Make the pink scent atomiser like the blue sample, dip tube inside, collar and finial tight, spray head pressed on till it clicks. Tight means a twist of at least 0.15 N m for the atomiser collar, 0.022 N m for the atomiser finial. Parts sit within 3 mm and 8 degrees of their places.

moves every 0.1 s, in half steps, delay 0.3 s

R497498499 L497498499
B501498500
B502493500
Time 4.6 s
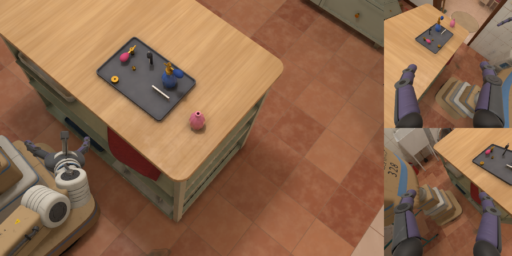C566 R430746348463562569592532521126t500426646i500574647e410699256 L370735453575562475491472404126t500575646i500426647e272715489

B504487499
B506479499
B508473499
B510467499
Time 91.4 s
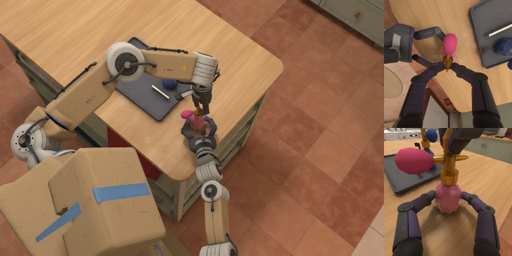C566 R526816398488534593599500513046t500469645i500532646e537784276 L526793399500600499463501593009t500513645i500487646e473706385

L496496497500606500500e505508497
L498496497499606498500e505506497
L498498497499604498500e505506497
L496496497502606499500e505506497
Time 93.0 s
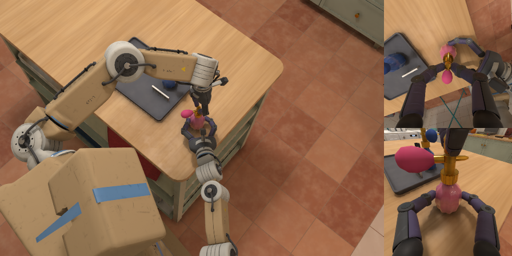C566 R526816398488534593599501513046t500469645i500532646e537784276 L526793399500600499531499405009t500513646i500488646e473705384

Lt500492496i500512495
Lt500495498i500508497
Lt500496498i500506498
hold
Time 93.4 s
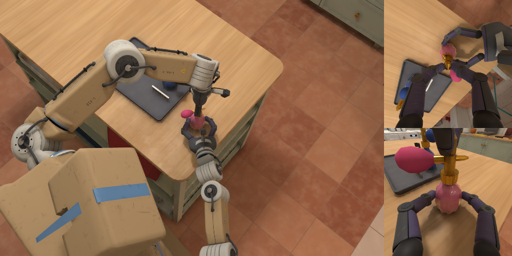C566 R526816398488534593599501513046t500469645i500532646e537784276 L526793399499600500484499401009t500513646i500487646e474703383

hold
L499496498
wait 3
L498496497502496499500t500498499i500503499
L498496497500492500500t500499500i500501500
L498496497500482500500t500502500i500498500
L498496497500468500500t500504500i500496500
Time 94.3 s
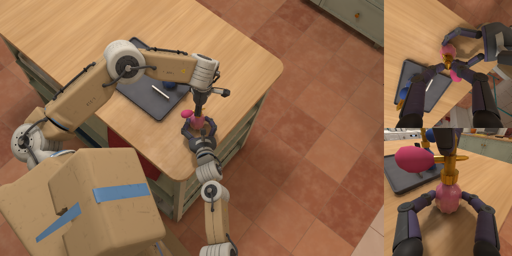C566 R526816398488534593599501513046t500469645i500532646e537784276 L526793399499600499484499401010t500514646i500487647e474703383

L498496497500438500500
L499498498500410500500t500501500i500497500
L499498498501400502500t500501500
L496498497501398502500
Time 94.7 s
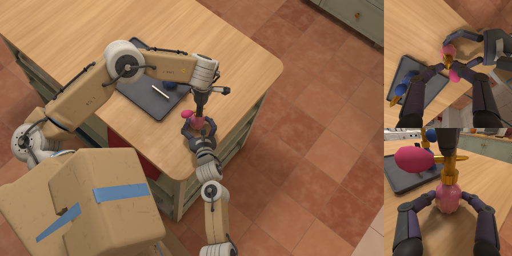C566 R526816398488534593599501513046t500469645i500532646e537784276 L526792399500600500499500400015t500516646i500485647e474704383

L497498495501398502500
L497498495501396502500
L498498497501396502500e509514495
L496498497501396502500
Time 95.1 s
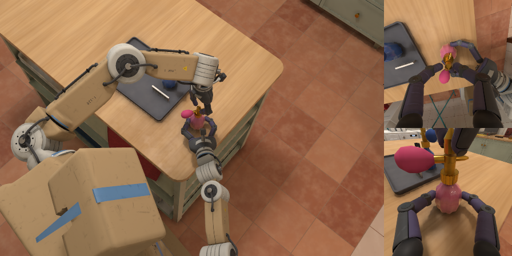C566 R526816398488534593599501513046t500469645i500532646e537784276 L526792400500600500565500424019t500518646i500482647e474708385

L498496497503396501500e506504494
L498498497501396502500e505498493
L498498497501396502500
L498498497501396502500e506506494
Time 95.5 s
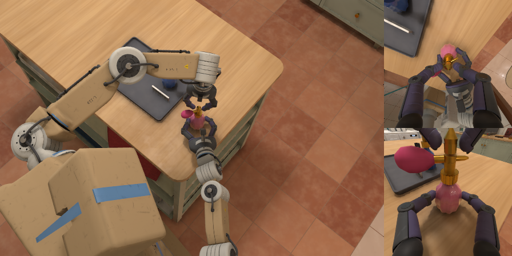C566 R526816398488534593599501513046t500469645i500532646e537784276 L526792400499600499600501492020t500518646i500482647e475711385

L495498496500396500500
L496496497500396500500e502502499
L496498497501398502500e505498493
L498496497501396502500
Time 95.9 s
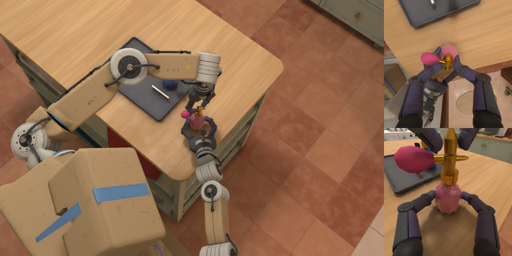C566 R526816398488534593599501513046t500469645i500532646e537784276 L526792399499600499582502557020t500518646i500482647e476710384

L498496497501394502500e503508498
L496498497501394502500e504500495
L497498495501394502500
L497498495500396500500e502502499
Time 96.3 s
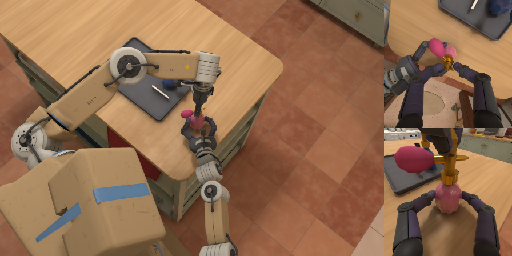C566 R526816398488534593599501513046t500469645i500532646e537784276 L526792400499600499509501600020t500518646i500482647e475711385

L496498497500398500500
L496496497501396502500e501498497
L496498497501394502500
L498496497503396501500e502504499
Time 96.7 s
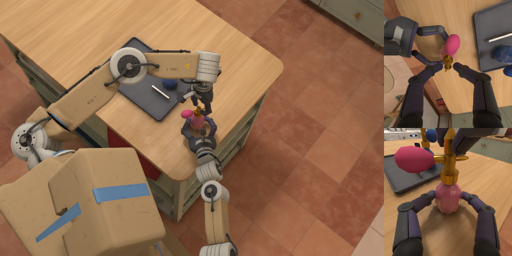C566 R526816398488534593599501513046t500469645i500532646e537784276 L526792399499600499435501576020t500518646i500482647e475710385

L498498497500396500500e502502499
L498498497500402500500
L496498497500440500500e503504498
L496498497500478500500
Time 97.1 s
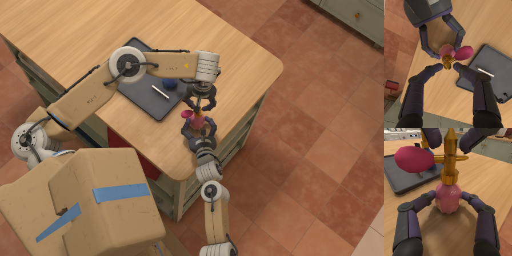C566 R526816398488534593599501513046t500469645i500532646e537784276 L526792400499600499400499508020t500518646i500482647e475710385

hold
hold
L498498497500502500500t500496500i500506500
L498498497500504500500
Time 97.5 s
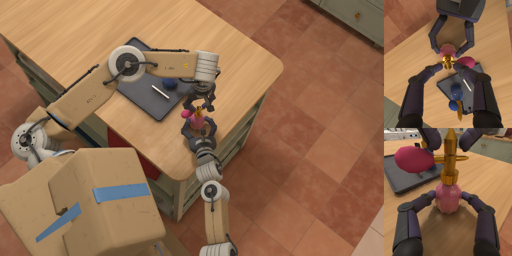C566 R526816398488534593599501513046t500469645i500532646e537784276 L526792400500600499407499462020t500518646i500482647e474710386

L496498497500508500500t500496500
L496498497502510499500t500496500
L496498497502518499500t500498499i500505498
L498498497500530500500t500495498i500512495
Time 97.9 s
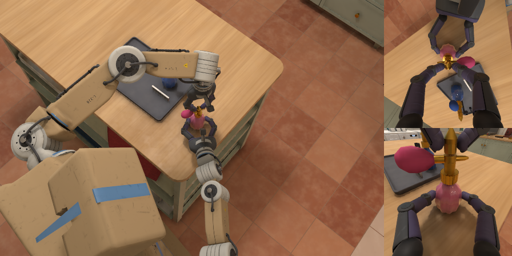C566 R526816398488534593599501513046t500469645i500532646e537784276 L526793400500600499407499464013t500515646i500486647e475710386

L498498497500558500500t500491496i500518492
L497496495500588500500
L495496496499600498500t500490496
L496496497501602497500
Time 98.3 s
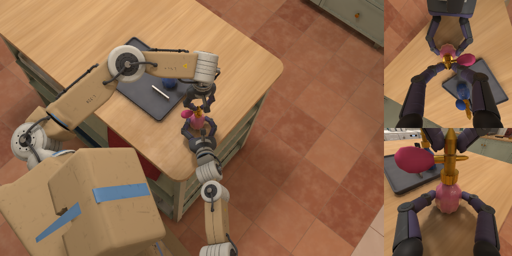C566 R526816398488534593599501513046t500469645i500532646e537784276 L526793400500600499401500483010t500514646i500487647e474710386

L496496497501604497500e502502499
L496496497502604499500
L497498499500604500500e504504495
L498496497499604498500e505508497
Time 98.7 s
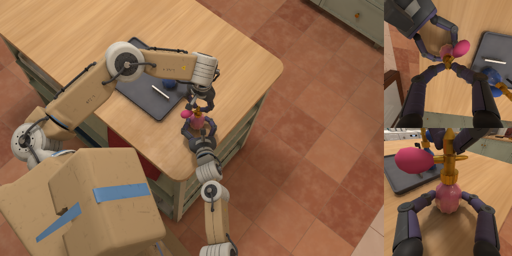C566 R526816398488534593599501513046t500469645i500532646e537784276 L526793400500600499411501546009t500514646i500488646e473706385

L498496497499604498500e503506498
L496496497502604499500e505506497
L496496497502606499500
L496498497501604497500e505504497
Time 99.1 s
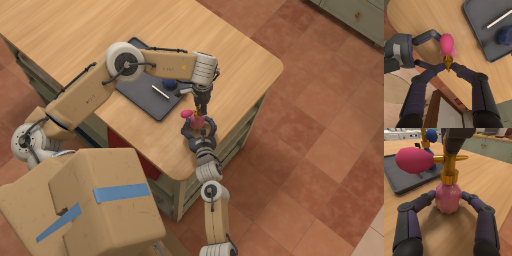C566 R526816398488534593599500513046t500469645i500532646e537784276 L526793399500600498470502595009t500514646i500488646e473707385

L498496497501604497500e507506496
L499496498501604497500e507508496
L499496498502604499500
L496496497502602499500e507508496
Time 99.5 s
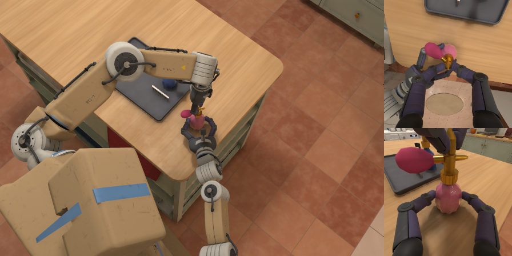C566 R526816398488534593599500513046t500469645i500532646e537784276 L526793399500600498555501584009t500514646i500488646e473707385

L498496497499602498500
L498498497499602498500e506502494
L496496497502604499500e506502494
L498496497501604497500e505506497
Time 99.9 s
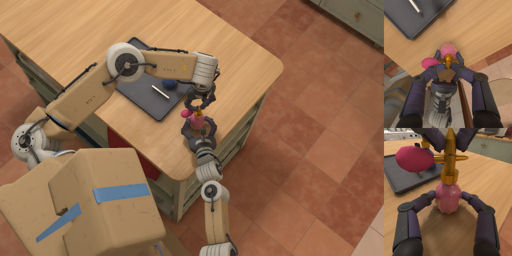C566 R526816398488534593599501513046t500469645i500532646e537784276 L526793399500600498598500520009t500514646i500488646e474707385

L498496497499604498500e505508497
L498496497499604498500
L498496497501604497500e506500494
L498496497501606497500
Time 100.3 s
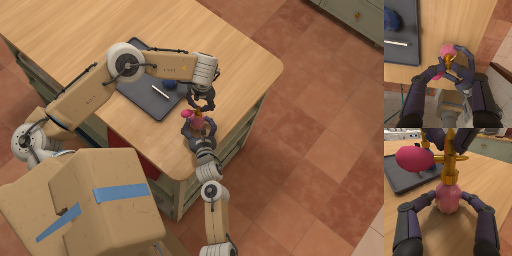C566 R526816398488534593599501513046t500469645i500532646e537784276 L526793400500600498584499445009t500514646i500488646e474707385

L496496497502604499500
L498496497502598499500
L498496497500560500500
hold
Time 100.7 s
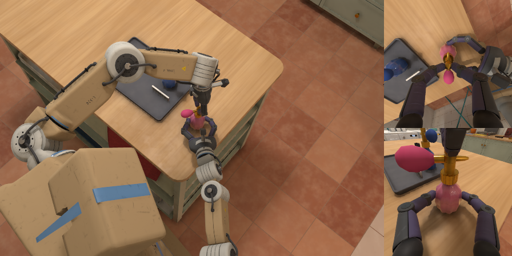C566 R526816398488534593599501513046t500469645i500532646e537784276 L526793400500600499521499402009t500514646i500488646e474706384

Lt500491496i500513495
Lt500495498i500508498
Lt500497499i500505499
L496496497500496500500t500499499i500502499
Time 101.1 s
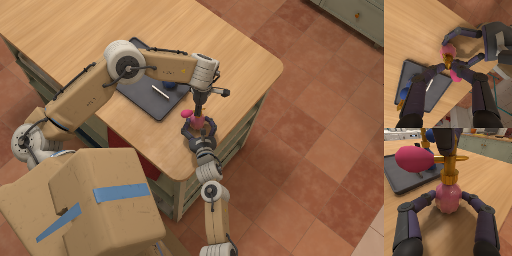C566 R526816398488534593599501513046t500469645i500532646e537784276 L526793400499600499484499401009t500514646i500488646e474703383

L496498497500490500500t500501500i500500499
L498498497500480500500t500503500i500498499
L498496497500468500500t500503500i500497500
L498498497500440500500
L499498498500410500500i500497500
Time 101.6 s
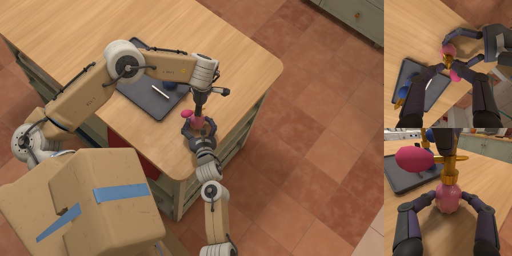C566 R526816398488534593599501513046t500469645i500532646e537784276 L526793400499600499490499401012t500515646i500486647e474703383

L499498498501400502500
L498498497501396502500
L497498495503396501500
L496498497501398502500
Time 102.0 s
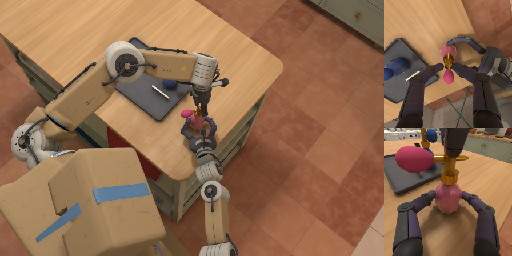C566 R526816398488534593599501513046t500469645i500532646e537784276 L526792400500600499540499409018t500518646i500483647e474706384

L498498497501396502500
L497498495501396502500t500501500e508504493
L498496497501398502500
L496496497501398502500e505498493
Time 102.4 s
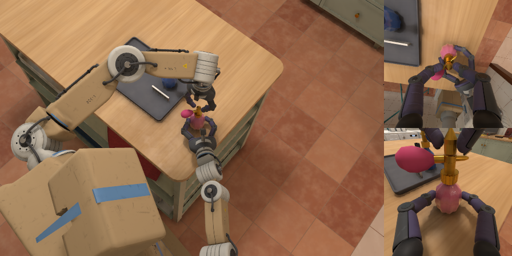C566 R526816398488534593599501513046t500469645i500532646e537784276 L526793400500600499593500464019t500518646i500482647e474710386

L495498496501396502500
L498496497503398501500e506504494
L498498497503398501500e506504494
L498498497500398500500e506502494
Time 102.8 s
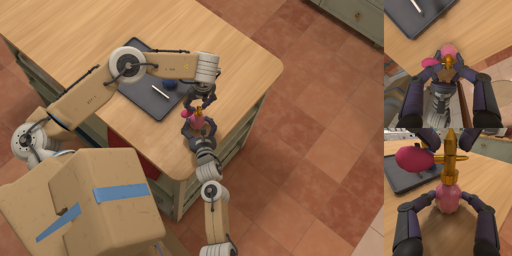C566 R526816398488534593599501513046t500469645i500532646e537784276 L526793400499600499595501532020t500519646i500482647e475710385

L498498497500394500500
L498498497501394502500e506506494
L495498496501396502500e507498492
L496496497501398502500
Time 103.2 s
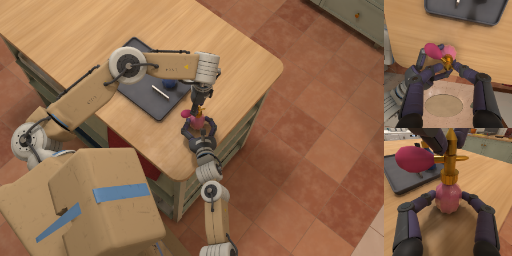C566 R526816398488534593599501513046t500469645i500532646e537784276 L526793400499600500537501593020t500519646i500482647e475710385

L498496497500396500500e503506498
L498498497500396500500e504500495
L496498497501396502500e504502495
L498498497501396502500e504504495
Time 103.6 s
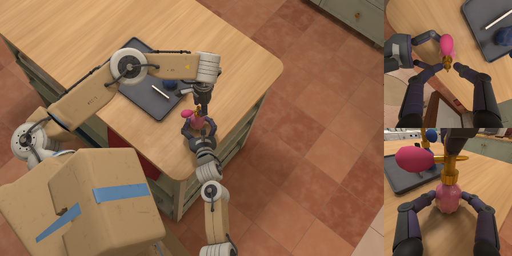C566 R526816398488534593599501513046t500469645i500532646e537784276 L526792400498600499460500592020t500519646i500482647e476711385

L498498497501396502500
L498496497501398502500e502506499
L495498496500396500500e498496501
L495498496502402499500
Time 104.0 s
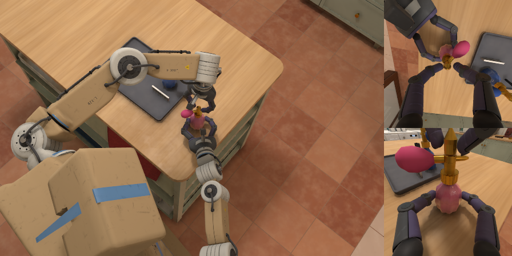C566 R526816398488534593599501513046t500469645i500532646e537784276 L526793400498600499411499545020t500519646i500482647e475710384

L496498497502440499500
hold
hold
L498496497
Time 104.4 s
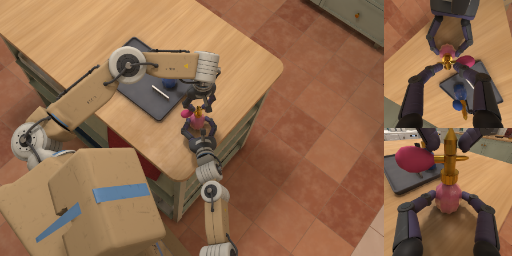C566 R526816398488534593599501513046t500469645i500532646e537784276 L526793400499600499406499466020t500519646i500482647e475710385

Lt500495500i500505500
hold
L498498497500504500500t500495500i500505500
L498498497500508500500t500495500i500505500
L498498497500510500500t500498499i500504498
